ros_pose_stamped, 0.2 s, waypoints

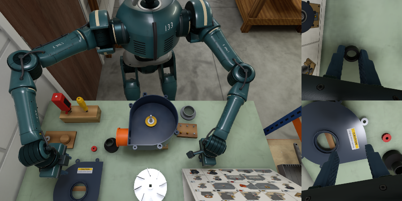R 531 -430 922, 0 0 -100, -98 19 0, 46. L 575 151 784, 0 0 -100, -98 18 0, 25. Base. Camera 704 -116 1635, -49 8 -87, 18 98 -1
right_pose: {position: {x: 0.5306, y: -0.4298, z: 0.9217}, orientation: {x: 0.637, y: -0.771, z: 0.000, w: 0.001}}
right_gripper: {position: 0.0457}
left_pose: {position: {x: 0.5750, y: 0.1505, z: 0.7836}, orientation: {x: -0.641, y: 0.767, z: 0.002, w: 0.000}}
left_gripper: {position: 0.0248}
base: {forward: 0.0000, left: 0.0000, turn_left: 0.000}

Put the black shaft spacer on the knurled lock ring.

left_pose: {position: {x: 0.5704, y: 0.1460, z: 0.8074}, orientation: {x: -0.640, y: 0.769, z: 0.002, w: 0.000}}
left_gripper: {position: 0.0139}
base: {forward: 0.0001, left: 0.0000, turn_left: 0.000}
